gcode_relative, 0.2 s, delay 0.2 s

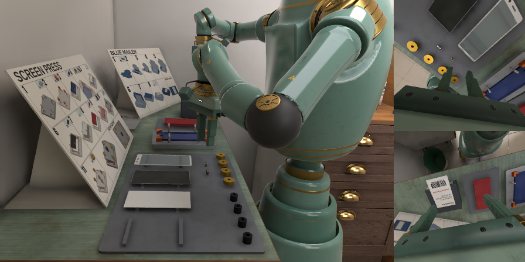R 340 -300 183, 0 0 -100, 0 100 0, 110. L 355 145 73, 0 0 -100, 52 -85 0, 32. Base. Camera 429 876 334, -6 -95 -31, -100 5 5

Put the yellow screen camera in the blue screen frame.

T2 G91 G1 X-2.3 Y9.0 Z-4.1 A-0.1 B0.0 C-8.5 S26.4
